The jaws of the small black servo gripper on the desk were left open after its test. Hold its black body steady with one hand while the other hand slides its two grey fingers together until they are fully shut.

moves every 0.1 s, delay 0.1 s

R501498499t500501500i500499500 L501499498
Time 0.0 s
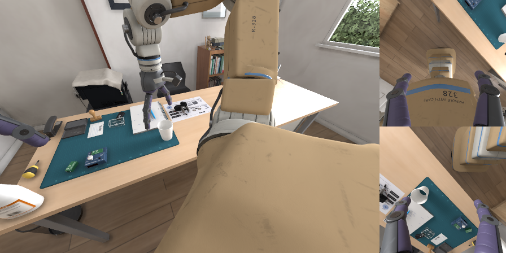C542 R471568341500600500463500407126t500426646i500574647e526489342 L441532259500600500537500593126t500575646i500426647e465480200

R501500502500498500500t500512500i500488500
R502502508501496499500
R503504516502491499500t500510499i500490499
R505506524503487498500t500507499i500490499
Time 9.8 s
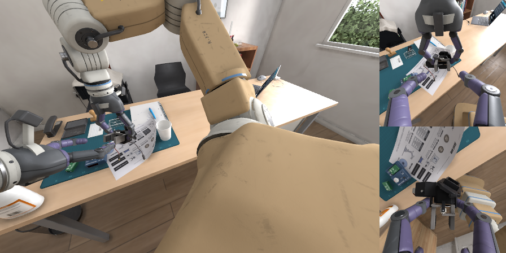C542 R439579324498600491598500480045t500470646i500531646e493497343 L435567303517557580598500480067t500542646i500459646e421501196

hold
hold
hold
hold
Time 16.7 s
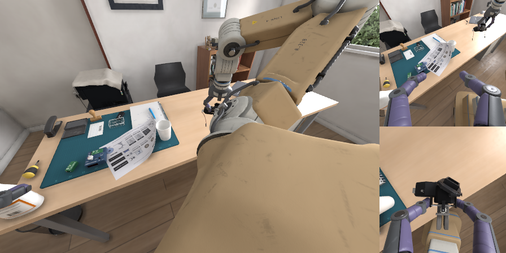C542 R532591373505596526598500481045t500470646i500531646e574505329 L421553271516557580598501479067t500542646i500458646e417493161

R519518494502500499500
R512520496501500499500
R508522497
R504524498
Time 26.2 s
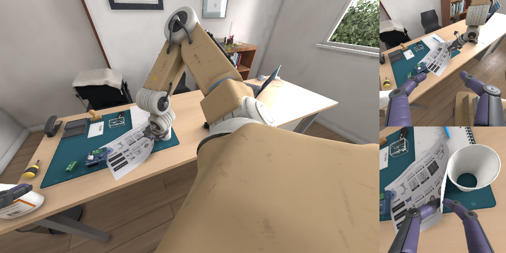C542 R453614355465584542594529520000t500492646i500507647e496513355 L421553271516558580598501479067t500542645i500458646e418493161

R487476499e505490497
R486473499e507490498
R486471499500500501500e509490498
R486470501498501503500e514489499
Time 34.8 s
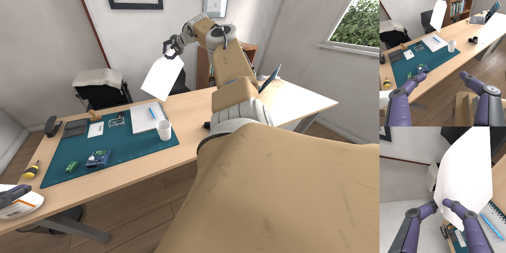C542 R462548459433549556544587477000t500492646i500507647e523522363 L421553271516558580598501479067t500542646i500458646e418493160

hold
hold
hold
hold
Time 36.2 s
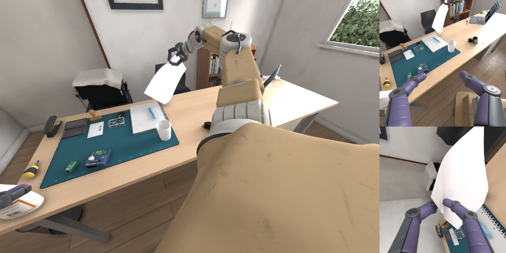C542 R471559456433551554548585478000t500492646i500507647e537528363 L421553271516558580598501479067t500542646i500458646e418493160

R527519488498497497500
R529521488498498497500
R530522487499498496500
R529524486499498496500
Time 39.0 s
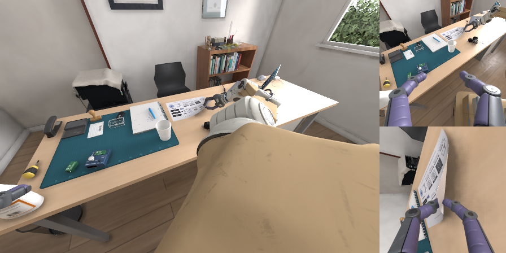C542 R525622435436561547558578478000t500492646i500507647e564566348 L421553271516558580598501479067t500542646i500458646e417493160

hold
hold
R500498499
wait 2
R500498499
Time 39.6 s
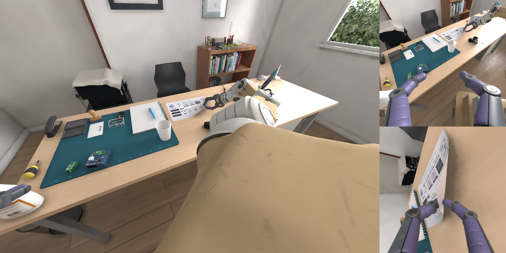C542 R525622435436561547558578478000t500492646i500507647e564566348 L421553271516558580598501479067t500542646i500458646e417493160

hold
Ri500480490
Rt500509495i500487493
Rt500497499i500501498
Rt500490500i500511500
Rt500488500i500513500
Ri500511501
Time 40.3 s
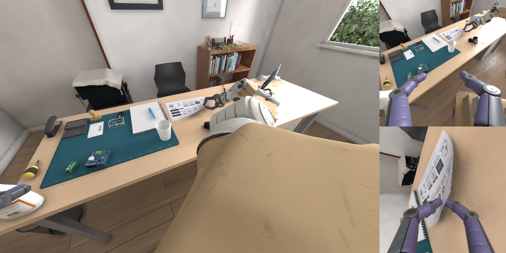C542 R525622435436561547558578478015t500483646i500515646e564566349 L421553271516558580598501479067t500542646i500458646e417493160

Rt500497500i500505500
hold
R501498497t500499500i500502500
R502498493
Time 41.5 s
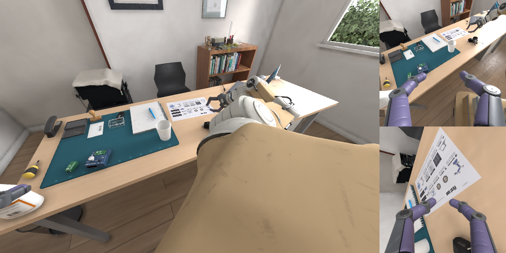C542 R531615422441567545564573476026t500478646i500521646e576566337 L421553271516558580598501479067t500542645i500458646e417493161

R502486496
R501491497
hold
hold
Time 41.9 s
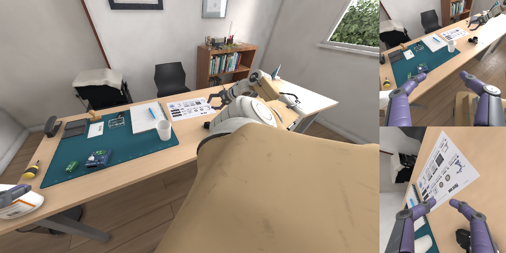C542 R531610421442568545565572475026t500478646i500521646e577565336 L421553271516558580598501479067t500542645i500458646e417493161

hold
R494500501500500499500t500488500i500512500
R486502504499500497500t500476500i500524500
R477503507498501495500t500476500i500525500
R471503509498501492500e482499520
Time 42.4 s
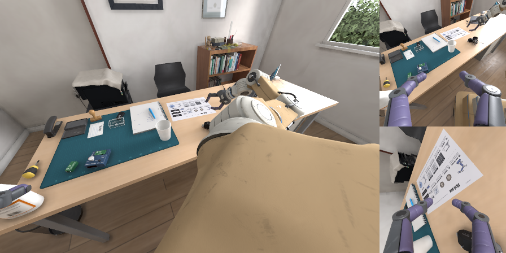C542 R526612423445571544567569474066t500458646i500540647e574564340 L421553271516558580598501479067t500542646i500458646e417493161

R463499511498501487500e473496528
R457495512497501481500t500498500e463483538
R458491508496500473500e454464544
R464491502495500467500
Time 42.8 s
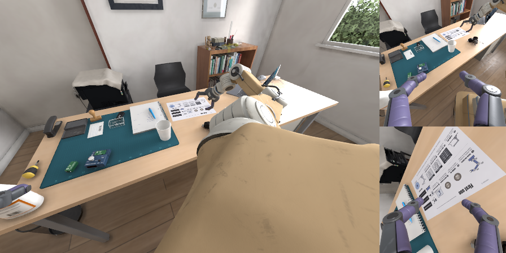C542 R510612428465585540582548470080t500452646i500548647e560557353 L421553271516558580598501479067t500542646i500458646e417493160

R474494494496500464500
R481497487497500463500
R486499481500501463500e422453517
R487499477502501464500e417457507
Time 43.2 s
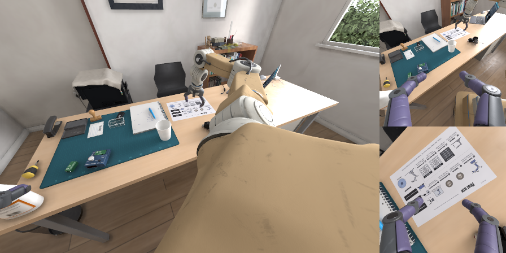C542 R503611425505593537595507469080t500452646i500548647e534538365 L421553271516558580598501479067t500542646i500458646e418493160

R491496476505498470500e430468499
R497497474504496478500e452481495
R510494473502494487500e486485496
R522492473499494494500e514484497
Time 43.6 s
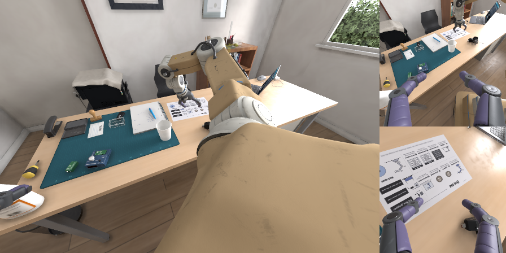C542 R501611416538582543592472471080t500452646i500548647e516528364 L421553271516558580598501479067t500542646i500458646e418493161

R528492474497495500500e534487498
R529494475496497504500e542488496
R528496475495498506500e545492494
R525498477496498507500e541495492
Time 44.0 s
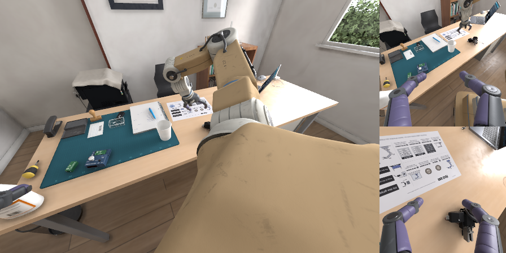C542 R513608404533584543594473479080t500452646i500548647e533523363 L421553271516558580598501479067t500542646i500458646e418493160

R522500478497498507500e537487488
R523501478497499508500e529478484
R526501478497500508500e527471479
R528502476499500510500
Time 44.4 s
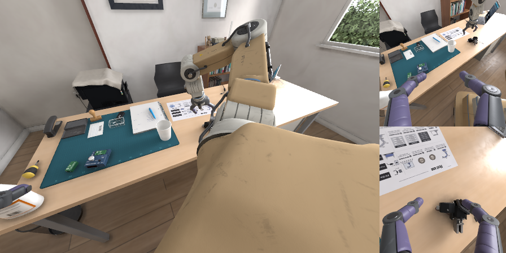C542 R520609397524588540597482482080t500452646i500548647e546515356 L421553271516558580598501479067t500542645i500458646e418493161

R528503475500500510500
R524504478500501509500
R519504482501501508500
R513503486501501506500
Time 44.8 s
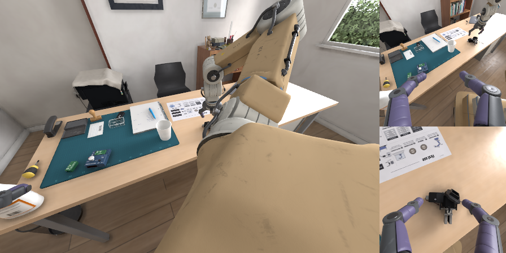C542 R530611388512590541598495481080t500452646i500548647e558508346 L421553271516557580598501479067t500542645i500458646e417493161

R509502489500501504500
hold
R502499498
hold
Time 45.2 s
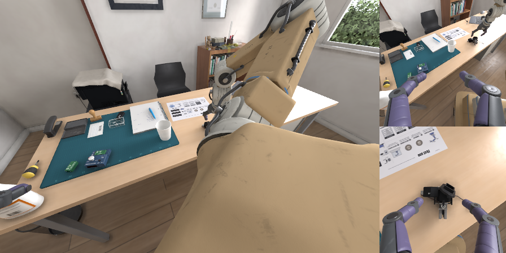C542 R533612385508591541598500480080t500452646i500548647e561507344 L421553271516558580598501479067t500542645i500458646e417493161

hold
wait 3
R501499500
hold
hold
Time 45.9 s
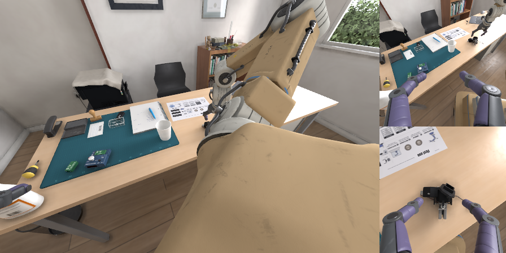C542 R533612385508591541598500480080t500452646i500548647e561507344 L421553271516558580598501479067t500542646i500458646e418493161

hold
R500502498
R500507498501500500500
R500513498501501500500
R500516498
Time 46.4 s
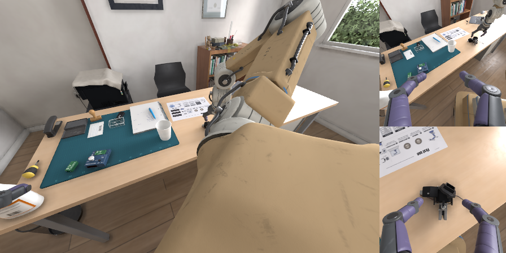C542 R533617385509590542598500480080t500452646i500548647e560509346 L421553271516558580598501479067t500542645i500458646e418493161

R500518498
R500517498
R501515498
R501512498t500507500i500494500
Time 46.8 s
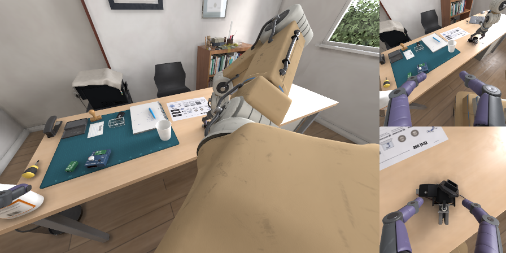C542 R532623385509590542598500480080t500452646i500548647e559514350 L421553271516558580598501479067t500542646i500458646e418493161

R500508498t500513500i500488500
R500506499i500488500
Rt500511500i500488500
R501500499t500511500i500488500
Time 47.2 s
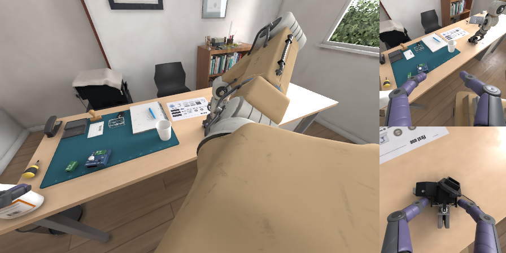C542 R532626385509590542598500479054t500465646i500536647e558517351 L421553271516558580598501479067t500542646i500458646e418493161

Rt500511500i500488500
Rt500508498i500487497
Rt500520493i500469489
Rt500532486i500454477
R500498499t500533486i500454477
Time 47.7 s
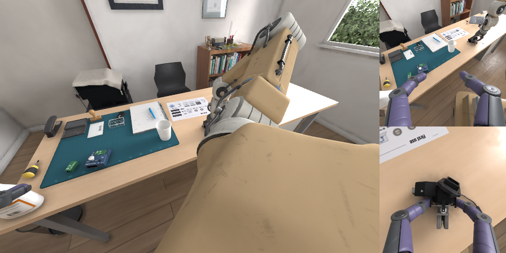C542 R533627385509590542598500480045t500470646i500531646e558517351 L421553271516558580598501479067t500542646i500458646e418493161

R500495499t500534485i500452476
R500493499t500534486
R500488500
R499482500500499501500
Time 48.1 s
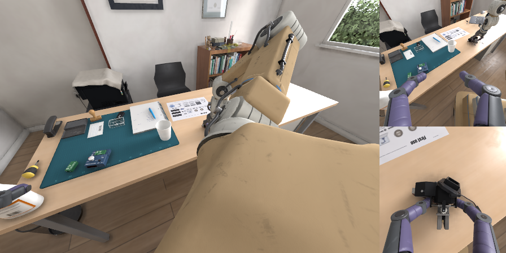C542 R532624385509590542598500480045t500470646i500532646e558515350 L421553271516558580598501479067t500542645i500458646e418493161

R499475500500498500500
R499471500500498500500
R498465502500498500500
R497460502500498500500
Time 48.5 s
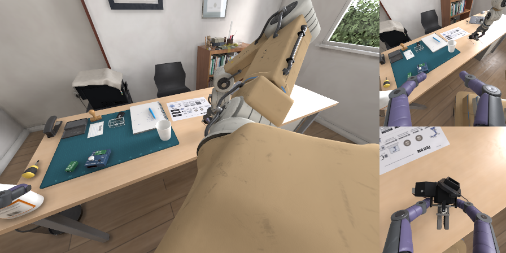C542 R531613386507591542598500482045t500470646i500532646e560507344 L421553271516558580598501479067t500542645i500458646e418493161

R497458504500498500500
R495459506500497500500
R490464513500495500500
R485470521500492500500
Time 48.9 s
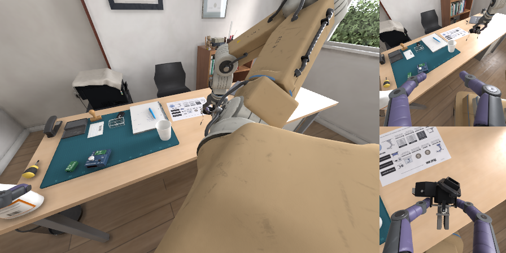C542 R529598389506591542599500487045t500470646i500532646e561499337 L421553271516557580598501479067t500542645i500458646e417493161

R480479531501488500500
R476488537501485501500
R474495540500483501500
R473497541501483500500
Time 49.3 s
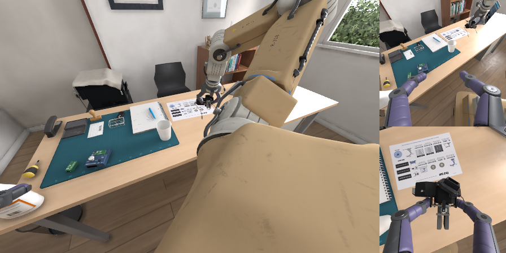C542 R519592403497591542600500506045t500470646i500532646e557501342 L421553271516558580598501479067t500542646i500458646e418493161

R473498541501482500500
R475499538501483500500
R477500534501485501500
R479502532502487501500
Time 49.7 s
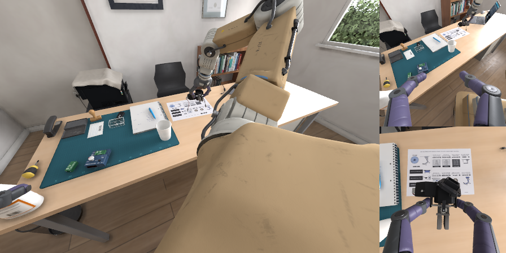C542 R508593419487591540595500530045t500470646i500532646e549507351 L421553271516558580598502479067t500542646i500458646e418493160

R483507526502489501500
R487513520501492500500
R492519512501496500500
R496522506
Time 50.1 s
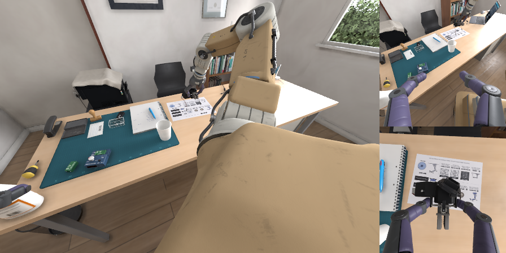C542 R503598428483591538591500541045t500470646i500532646e543514357 L421553271516558580598501479067t500542645i500458646e418493160

R499524501
R499524500
R494524501
R489523504
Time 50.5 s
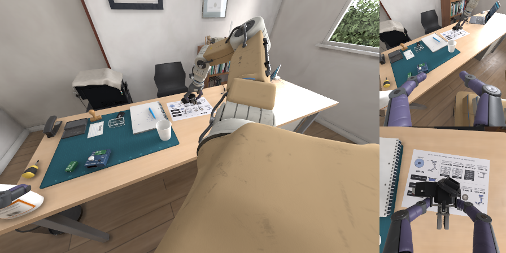C542 R500610430482590539591500541045t500470646i500532646e541521360 L421553271516558580598502479067t500542645i500458646e418493160

R485520507
R483516510
R482515510
R482516509
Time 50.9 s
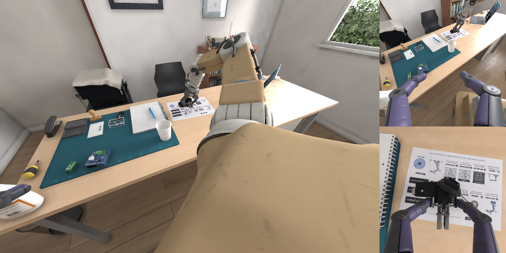C542 R494617434483591539591500540045t500470646i500532646e533529364 L421553271516558580598502479067t500542645i500458646e418493160

R485515507
R487513505
R491510503
R493507501
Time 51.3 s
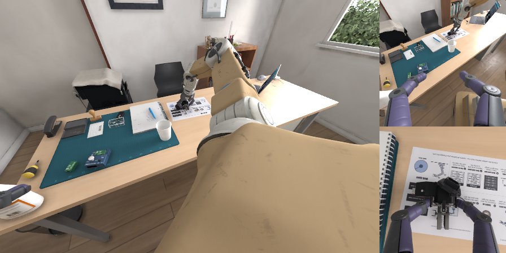C542 R489624437483590539591500540045t500470646i500532646e524533365 L421553271516558580598501479067t500542645i500458646e418493160

R496504500
R498501499
hold
hold
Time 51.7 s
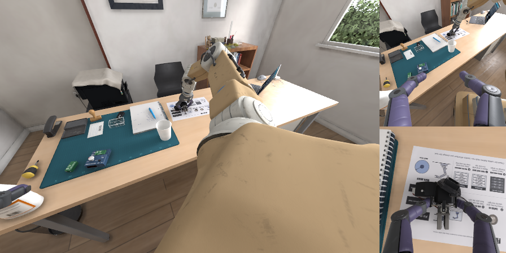C542 R487626438483590539591500541045t500470646i500532646e522534366 L421553271516558580598501479067t500542646i500458646e418493160

hold
hold
hold
R501497498
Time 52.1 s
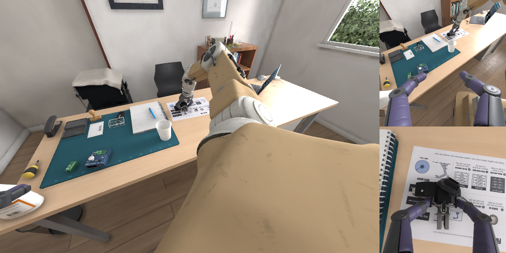C542 R487626438482590539591500541045t500470646i500532646e523534366 L421553271516558580598501479067t500542646i500458646e418493160

hold
hold
Rt500518495i500473492
Rt500501500i500499500
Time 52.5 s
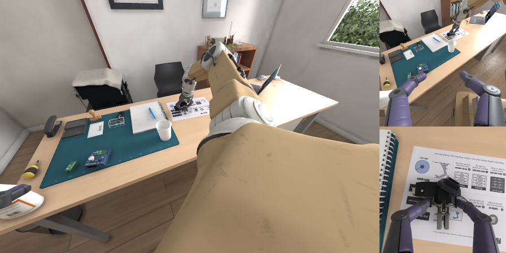C542 R487626437482590539591500541045t500470646i500532646e523534366 L421553271516558580598501479067t500542646i500458646e418493160

R501497498t500498500i500502500
Rt500496500i500503500
Rt500489500i500509500
Rt500488500i500510500
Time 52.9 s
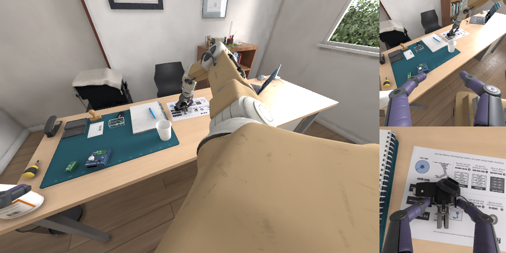C542 R487626437482590539591500541056t500464646i500536647e523534366 L421553271516558580598501479067t500542646i500458646e418493160

Rt500493500i500506500
hold
R501495498t500494500i500506500
R501491498
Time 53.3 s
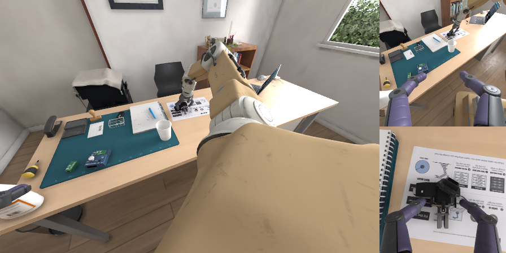C542 R487626437482590539591500541071t500456646i500543647e523533366 L421553271516558580598501479067t500542646i500458646e418493160

R501485497
R502480497t500499500i500502500
R502473497
R502468495e509487497
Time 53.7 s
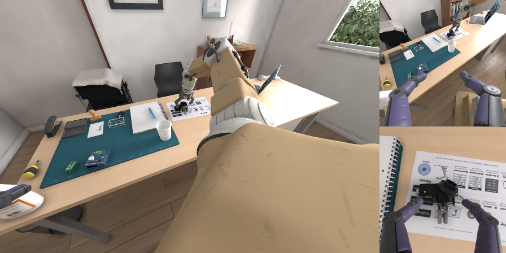C542 R488619437482590539591500541080t500452646i500548647e526530365 L421553271516558580598501479067t500542645i500458646e418493160

R502464492e513486496
R503465487
R505468485
R505474484
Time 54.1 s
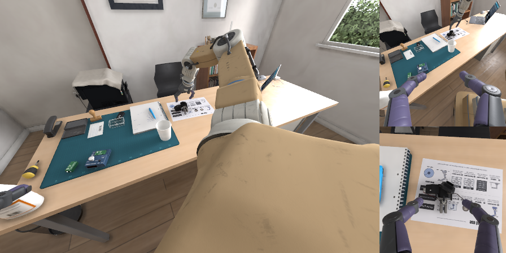C542 R488606433482590540591500541080t500452646i500548647e533524363 L421553271516557580598501479067t500542645i500458646e418493160

R505481486
R504486489
R503490492
hold
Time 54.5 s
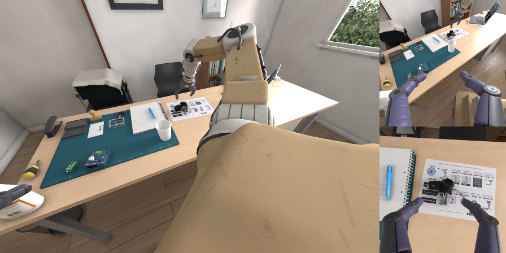C542 R489600429482590540591500541080t500452646i500548647e537521361 L421553271516558580598501479067t500542646i500458646e418493160

hold
hold
hold
hold
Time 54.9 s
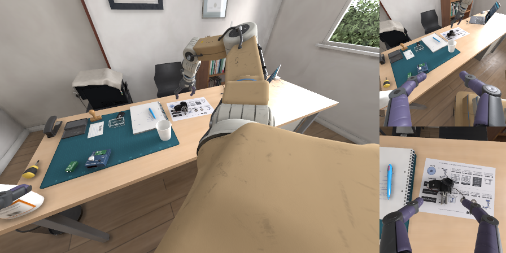C542 R489600429482590539591500541080t500452646i500548647e537521361 L421553271516558580598501479067t500542646i500458646e418493160

hold
hold
hold
hold
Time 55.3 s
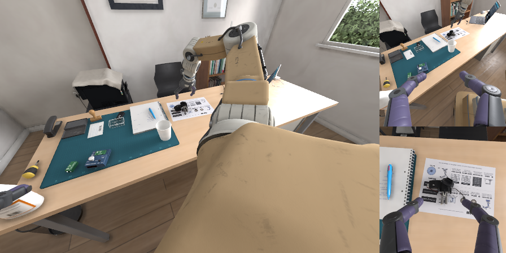C542 R489600429482590539591500541080t500452646i500548647e537521361 L421553271516558580598501479067t500542646i500458646e418493160

hold
hold
hold
hold
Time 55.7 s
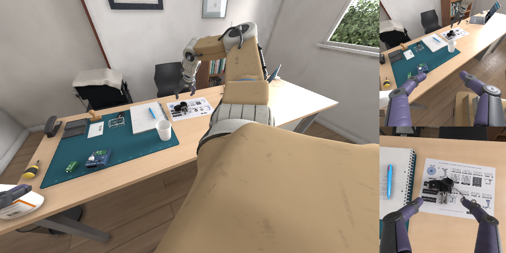C542 R489600429482590539591500541080t500452646i500548647e537521361 L421553271516558580598501479067t500542646i500458646e418493160

hold
hold
hold
hold
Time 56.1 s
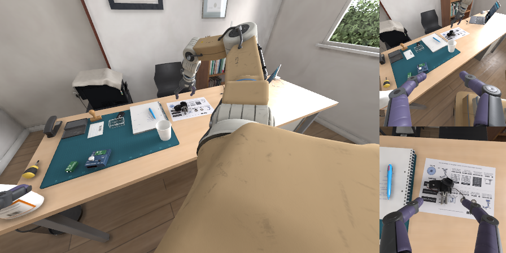C542 R489600429482590539591500541080t500452646i500548647e537521361 L421553271516558580598501479067t500542646i500458646e418493160

done
